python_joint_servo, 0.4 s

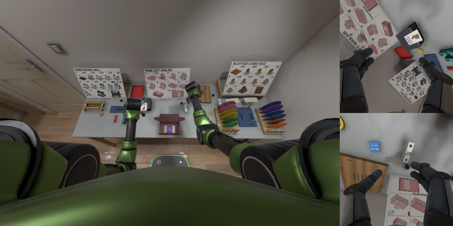R joints -8 21 68 -36 -77 -96, 629 -201 160, 7 7 -99, -35 94 4, 61, tips 0 -40 145, 12 38 147, -12 39 147. L joints -4 -8 116 -21 -97 -35, 525 224 266, 69 -10 -71, -50 64 -58, 100, tips 0 59 145, 12 -58 147, -12 -58 147. Torso joints 808. Base. Head 0 64. Camera 95 0 1012, 43 0 -90, 0 -100 0
right.servo_j([-0.136, 0.364, 1.179, -0.636, -1.343, -1.669])
right.gripper.move(0.061)
right.move_thumb(0.000, -0.040, 0.145)
right.move_index(0.012, 0.038, 0.147)
right.move_middle(-0.012, 0.039, 0.147)
left.servo_j([-0.063, -0.133, 2.032, -0.359, -1.689, -0.613])
left.gripper.move(0.100)
left.move_thumb(0.000, 0.059, 0.145)
left.move_index(0.012, -0.058, 0.147)
left.move_middle(-0.012, -0.058, 0.147)
torso.move(0.808)
base.move(0.000, 0.000, 0.000)
head.move(-0.001, 1.122)

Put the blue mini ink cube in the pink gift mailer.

right.servo_j([-0.010, 0.441, 1.051, -0.678, -1.376, -1.692])
right.gripper.move(0.062)
right.move_thumb(0.000, -0.041, 0.145)
right.move_index(0.012, 0.039, 0.147)
left.servo_j([-0.063, -0.134, 2.033, -0.359, -1.689, -0.614])
left.move_thumb(0.000, 0.060, 0.145)
left.move_index(0.012, -0.057, 0.147)
left.move_middle(-0.012, -0.057, 0.147)
head.move(0.000, 1.122)
